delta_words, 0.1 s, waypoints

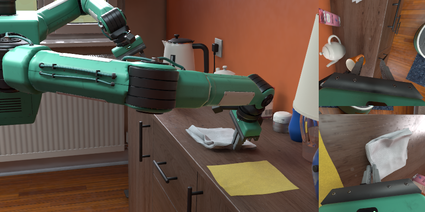R 230 473 1236, -12 88 45, -22 -47 85, 6. L -61 338 1600, 46 88 11, -86 47 -21, 50. Camera 1296, 0 28 96, 100 -1 0

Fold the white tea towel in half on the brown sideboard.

R right 0 tipaway 0 close 1 L right 0 tipaway 0
